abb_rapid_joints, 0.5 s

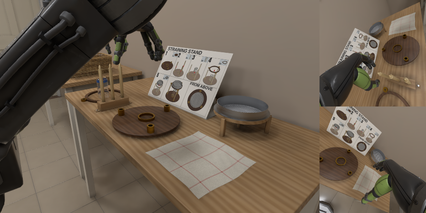R joints 135 30 -92 105 97 -90 75, 421 -64 300, 0 0 -100, 100 0 0, 96, tips 15 -12 123, 21 106 124, 4 106 125, -13 107 122, -28 104 102. L joints 92 46 -39 62 86 -106 -31, 541 350 267, 0 0 -100, -66 75 0, 42, tips 15 -18 125, 24 -75 126, 6 -76 125, -10 -40 66, -21 -39 60. Torso joints 257. Base. Camera 133 -587 395, 53 76 -38, 82 -58 -1
T_ROB_R: MoveAbsJ [135.0,29.5,-91.8,104.8,97.3,-90.3,75.2], vmax, fine, tool0;
T_ROB_R: g_MoveTo 96.0;
T_ROB_R: Set_thumb [14.9,-11.9,123.1];
T_ROB_R: Set_index [21.1,105.6,124.2];
T_ROB_R: Set_middle [3.9,106.2,125.3];
T_ROB_R: Set_ring [-12.6,106.7,121.6];
T_ROB_R: Set_little [-28.2,104.3,102.2];
T_ROB_L: MoveAbsJ [92.4,45.5,-38.9,62.2,86.0,-106.0,-30.5], vmax, fine, tool0;
T_ROB_L: g_MoveTo 42.2;
T_ROB_L: Set_thumb [15.3,-18.4,124.7];
T_ROB_L: Set_index [23.6,-75.5,125.6];
T_ROB_L: Set_middle [6.1,-75.8,125.0];
T_ROB_L: Set_ring [-9.7,-40.0,66.3];
T_ROB_L: Set_little [-21.2,-39.2,59.6];
Set_torso [256.6];
Set_base [0.0,0.0,0.0];

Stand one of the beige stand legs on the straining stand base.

T_ROB_R: MoveAbsJ [135.0,29.5,-91.8,104.9,97.2,-90.3,75.2], vmax, fine, tool0;
T_ROB_L: MoveAbsJ [88.2,45.9,-39.9,64.2,86.8,-101.9,-31.6], vmax, fine, tool0;
T_ROB_L: g_MoveTo 42.3;
T_ROB_L: Set_thumb [15.4,-18.1,124.7];
T_ROB_L: Set_index [23.5,-75.7,125.7];
T_ROB_L: Set_middle [6.8,-75.4,125.4];
T_ROB_L: Set_ring [-9.8,-40.0,66.5];
T_ROB_L: Set_little [-20.6,-39.3,59.7];
